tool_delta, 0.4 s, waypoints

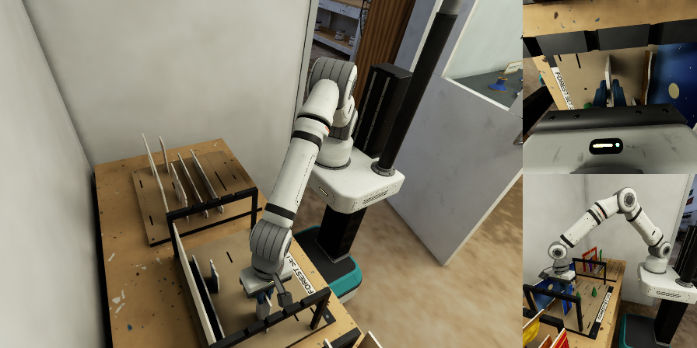R 43 675 352, 0 100 0, -89 0 -45, 10. Base. Camera 816, 4 63 77, 100 -6 0

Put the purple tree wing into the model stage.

R479504429500500500516 B500500500
